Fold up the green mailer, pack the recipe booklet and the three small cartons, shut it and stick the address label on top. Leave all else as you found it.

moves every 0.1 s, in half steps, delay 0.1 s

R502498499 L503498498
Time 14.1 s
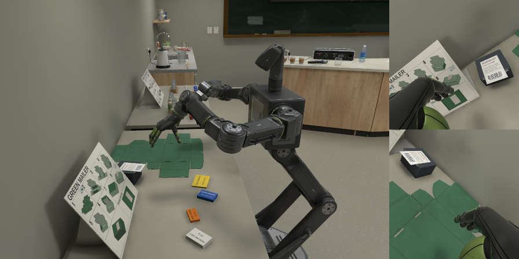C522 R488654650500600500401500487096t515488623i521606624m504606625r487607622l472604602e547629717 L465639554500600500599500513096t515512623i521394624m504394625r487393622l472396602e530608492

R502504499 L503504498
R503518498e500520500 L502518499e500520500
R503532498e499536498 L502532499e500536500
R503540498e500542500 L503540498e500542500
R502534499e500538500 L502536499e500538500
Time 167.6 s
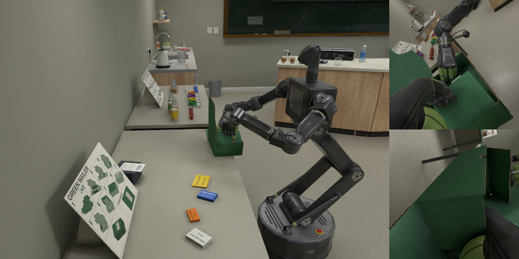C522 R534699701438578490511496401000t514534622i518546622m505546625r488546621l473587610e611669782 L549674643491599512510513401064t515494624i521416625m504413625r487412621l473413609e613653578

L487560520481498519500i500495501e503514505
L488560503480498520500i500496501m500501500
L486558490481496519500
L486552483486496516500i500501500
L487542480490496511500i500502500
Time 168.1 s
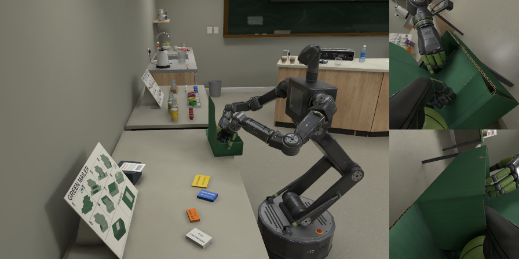C522 R534699701438578490511496401000t514534622i518546622m505546625r488546621l472587610e611669782 L544689647473596495511498401068t515494624i521409626m504412625r487412621l473413609e614657580

L487528484493498507500i500503499
L492516491496500505500
L496508498i500504500
L499502498
hold
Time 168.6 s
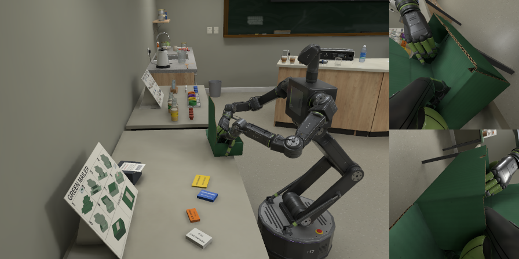C522 R534699701438578490511496401000t514534622i518546622m505546625r488546621l472587610e611669782 L541696643467594490513494401067t515494624i521411625m504412625r487412621l473413609e616659579

Li500503500
Lt500494500i500502500m500505500r500505500l500504500
L500500500i500501500l500505500
L499500498503500501500m500505500r500505500l500505500
L499502498504502500500t500495500m500499500r500505500l500505500
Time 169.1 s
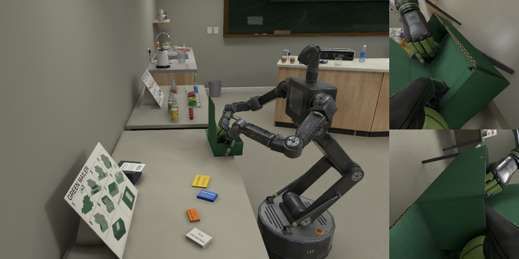C522 R534699701438578490511496401000t514534622i518546622m505546625r488546621l472587610e611669782 L541697643467594490513494401061t515489624i521412625m504415626r487416621l473417609e616659579

L498502497504502500500t500496500r500505500l500505500
Lt500496500r500505500l500505500
L500500500501500502500t500496500r501500500l500505500
Lr500499500l500505500
Lt500497500l500505500
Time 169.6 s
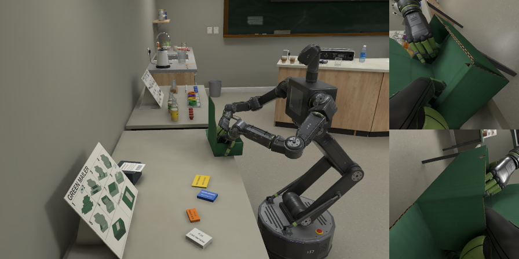C522 R534699701438578490511496401000t514534622i518546622m505546625r488546621l472587610e611669782 L541697643466594494512497401056t515483624i521412625m504414625r488420622l473425609e617660579

L500500500502502499500t500497500l500505500
L500500500504502500500t500497500l500505500
L501500497506502501500t500497500l499500500
L501498494508502502500t500497500l500499500
L502500492510502501500
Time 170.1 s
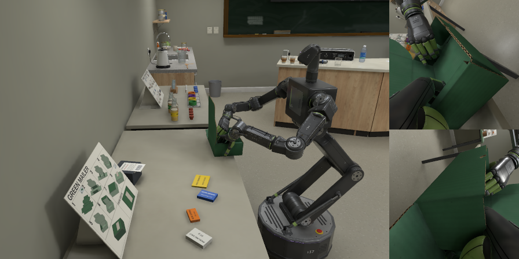C522 R534699701438578490511496401000t514534622i518546622m505546625r488546621l472587610e611669782 L541697643466594498510501400052t516479624i521412625m504414626r487419622l472428609e618660579

L502500492510504501500t499502500l500496500
L501498494508504502500t500493498i500506500m500503499r500501500l500490500
L501498497506502501500t501480495i500513500m500507499r500503500
Lt503467488i499521498m500511498r500505500
Lt503471489i499520498m500509499r500503500l500499500
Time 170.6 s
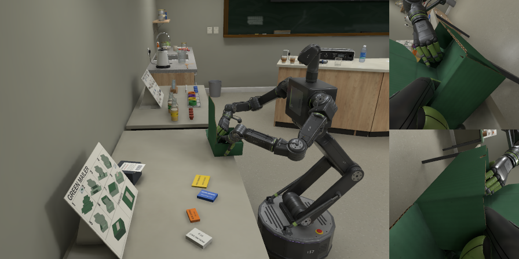C522 R534699701438578490511496401000t514534622i518546622m505546625r488546621l472587610e611669782 L541697642465594506507509401033t516466621i521418625m504418625r487420622l473418609e620662578

Lt503477490i499519496m500511498r500505499l500502500
L502498506t503480492i500514497m500510499r500505499
Lt503481492i500511498m500509499r500505499
Lt502481491i500510498m500507500r500504500l500502500
L501496513501500502500t502485493i500508498m500503500l500501500
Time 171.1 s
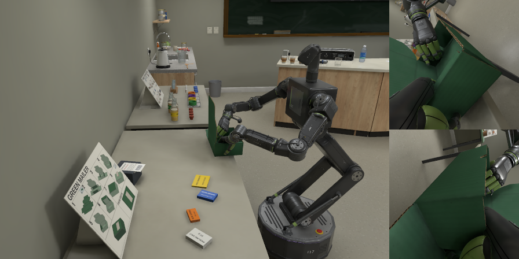C522 R534699701438578490511497401000t514534622i518545621m505546625r488546621l473587610e611669782 L541698640465594505508508401004t517453619i521434624m504433623r487427621l473419609e620662577

L500496514499500506500t501495497i500503499m500500499r500499500
L498496516496500512500t500501499i500498499m500497499r500496500l500498500
L496498517493498519500r500499500l500501500
L497500514492498522500i500499500m500499500r500504500l500504500
L499504510495500518500m500503500l500507500
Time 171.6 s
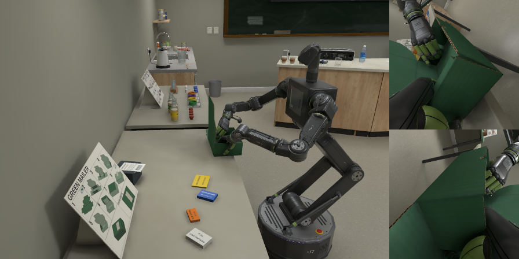C522 R534699701438578491511497401000t514534622i518546622m505546625r488546621l473587610e611669782 L540698642455590501508505400013t516459620i521431623m504431623r487427621l473420609e622663576

L500510507499502513500t500494498m500504500l500508500
L500514507501502509500t500493498
L502518506503502508500t500491497m500503500
L502520506t501490496
L500520504498502501500t501488496
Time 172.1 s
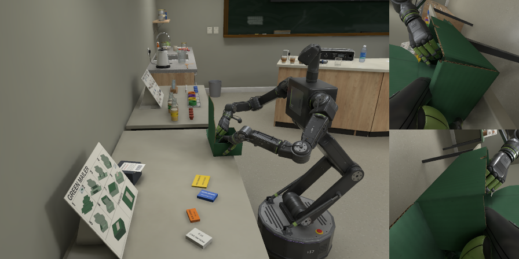C522 R534699701438578491511497401000t514534622i518546622m505546625r488546621l473587610e611669782 L539698642447585501508506401013t516461621i521433624m504434623r487431621l473429609e625664575

L499510506495500496500t501487495
L500502507493498490500t501486494m500502499
L498496508495498489500t502486494
L497492509497498492500t502485494
L499492510t502485493m501503499
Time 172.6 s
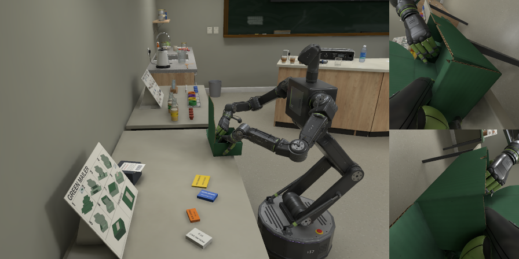C522 R534699701438578491511497401000t514533622i518545621m505545624r488546621l473587610e611669782 L539698642454589496510501401010t516458620i521433624m504434623r487431621l473429609e622663577

Lt502484492
hold
Lt502484492
Lt502484491m500504499
Lt502483491
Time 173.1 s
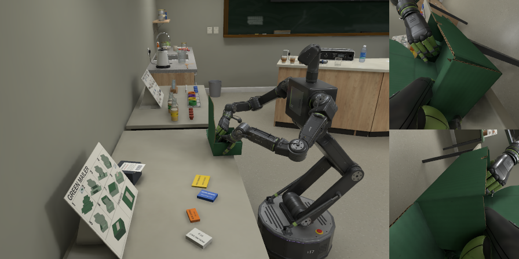C522 R534699701438578491511497401000t514533622i518545621m505545624r488545621l473587610e611669782 L539697641454589495511500401008t516457620i521433624m505434623r487431621l473429609e621662577

Li500502500m499504499
Lt499505503i500500502m499497502r500503501l500505500
L503496512500500496500t499511505m500495503
L503496512499500491500t499512504i500501501r500504501l500505500
L503498508499500487500t500498500i500503499m500501500r500503500
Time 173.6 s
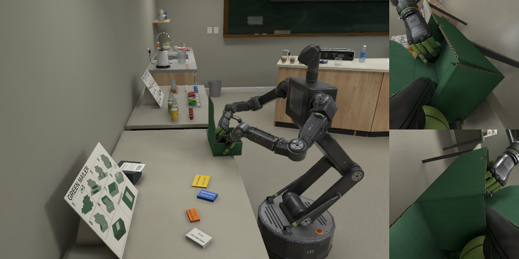C522 R534699701438578491511496401000t514533622i518545621m505545624r488545621l473587610e611669782 L540697643456590495511500401018t516464623i521432626m504431625r487433622l473433609e620662577

L504500502499498484500t502480493i500512497m500506498
L504500500499498487500t504467485i500518494m500510497
L504498502499500491500t505468483i499518493m500509497r500501500
Lt504471485i499515494m500507498r500503500l500502500
Li499516494
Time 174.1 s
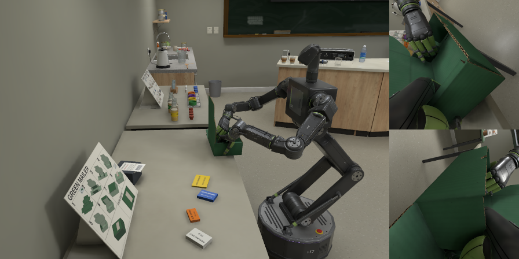C522 R534699701438578491511497401000t514533622i518545621m505545624r488545621l473587610e611669782 L541697642467594493512497401004t515457621i521439624m504438623r487436622l473435609e617660579

hold
L501498509503502501500m501506498r501506498
L502498506506502501500
L502498503508502502500
L501498502509504503500
L503498501511504502500
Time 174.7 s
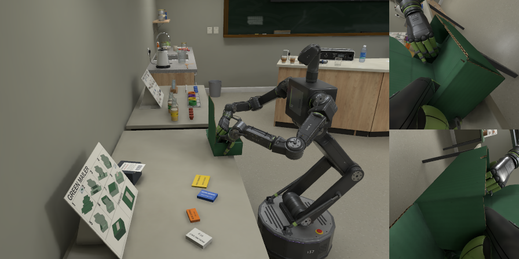C522 R534699701438578491511497401000t514533622i518545621m505545624r488545621l473587610e611669782 L541697642466594496511500401004t515457622i521439624m505438624r488438622l473437609e618661579

L502498499510504501500
L501498497510504501500
L501498497508502502500t505473485m500507497l500502499
L502498499506500501500
L502498499503500501500
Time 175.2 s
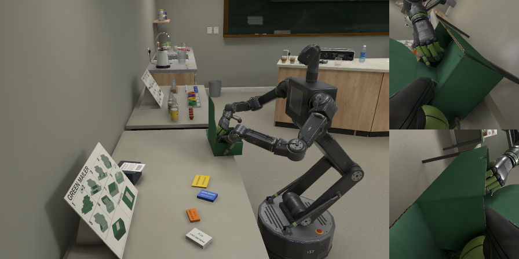C522 R534699701438578491511496401000t514533622i518545621m505545624r488545621l473587610e611669782 L541697642465594506507509401003t515457622i521439624m505438624r488438622l473436609e620663578

hold
hold
L498500501498500508500
L497502502499500517500t504474486
L497504502498498523500e522508486
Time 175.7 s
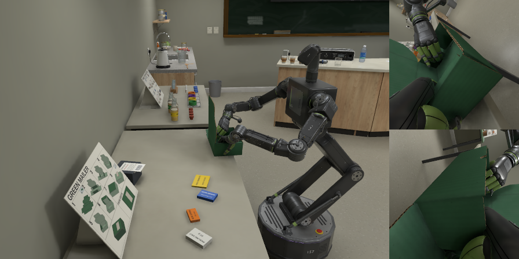C522 R534699701438578490511496401000t514533622i518545621m505545624r488546621l473587610e611669782 L541698642463593506506509401003t516457622i521439624m504438624r488438622l473436609e621663578

L496508505497498525500
L496514505499500520500
L498522504500500514500
L498528504499500513500
L498532504496500512500t502472484m500506498l500501500
